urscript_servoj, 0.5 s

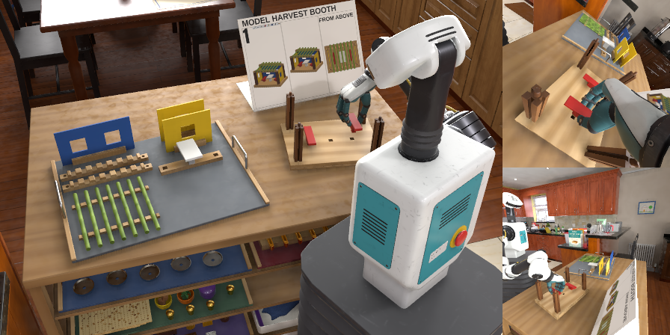R joints 36 43 79 78 -105 -57, 481 -411 88, -9 6 -99, 43 90 2, 19, tips 15 27 124, 21 62 125, 4 61 126, -13 59 122, -28 58 110. Torso joints 355. Base. Camera -423 702 1076, 60 -48 -64, -63 -77 -2
servoj([0.6299, 0.7592, 1.3783, 1.3681, -1.8262, -0.9875])
rq_move(205)
set_thumb([0.015, 0.027, 0.124])
set_index([0.021, 0.062, 0.125])
set_middle([0.004, 0.061, 0.126])
set_ring([-0.013, 0.059, 0.122])
set_little([-0.028, 0.058, 0.110])
set_torso([0.355])
set_base([0.000, 0.000, 0.0000])

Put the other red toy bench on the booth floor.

servoj([0.6112, 0.7383, 1.3482, 1.3406, -1.8015, -1.0291])
rq_move(245)
set_thumb([0.015, 0.047, 0.117])
set_index([0.020, 0.051, 0.121])
set_middle([0.003, 0.055, 0.123])
set_ring([-0.012, 0.056, 0.120])
set_base([0.000, 0.000, -0.0004])
